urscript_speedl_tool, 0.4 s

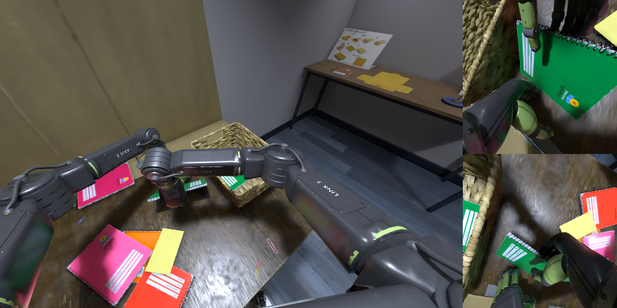R -180 513 322, -23 71 67, 24 71 -67, 26, tips 15 26 124, 21 67 126, 4 67 126, -13 68 121, -28 70 109. L -257 586 418, -34 94 0, -94 -34 1, 80, tips 15 0 124, 22 -95 126, 4 -95 125, -12 -95 122, -27 -95 107. Base. Head -8 46. Camera 1356, 0 72 69, 100 0 0

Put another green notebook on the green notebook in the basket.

speedl(in_tool([0.000, 0.000, 0.000, 0.00, 0.00, 0.00]), a=5) # right
rq_move(227) # right
set_thumb([0.000, 0.007, 0.000]) # right
set_index([0.000, -0.016, -0.002]) # right
set_middle([0.000, -0.015, -0.002]) # right
set_ring([0.000, -0.011, 0.000]) # right
set_little([0.000, -0.014, 0.000]) # right
speedl(in_tool([0.000, 0.000, 0.000, 0.00, 0.00, 0.00]), a=5) # left
rq_move(41) # left
set_thumb([0.000, 0.000, 0.000]) # left
set_index([-0.001, 0.003, -0.002]) # left
set_middle([0.000, 0.000, 0.000]) # left
set_ring([0.000, 0.000, 0.000]) # left
set_little([0.000, 0.000, 0.000]) # left
set_base([0.000, 0.000, 0.000])
set_head([0.00, 0.00])
